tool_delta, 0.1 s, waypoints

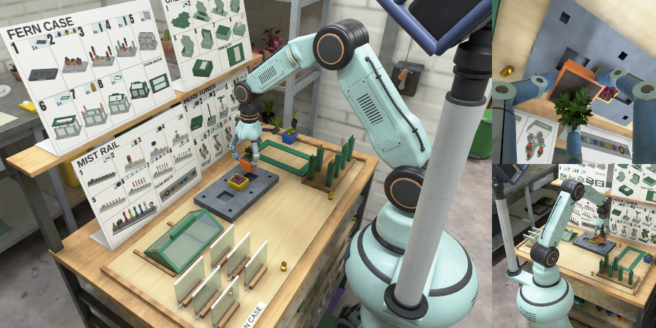R 11 690 1035, 0 100 -1, -60 -1 -80, 53, tips 0 -32 146, 33 18 146, -30 17 146. Base. Camera 810, 0 57 82, 100 0 0

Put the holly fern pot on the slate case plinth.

R499498531501500502486t500508497i487494496m513494496 B500500500
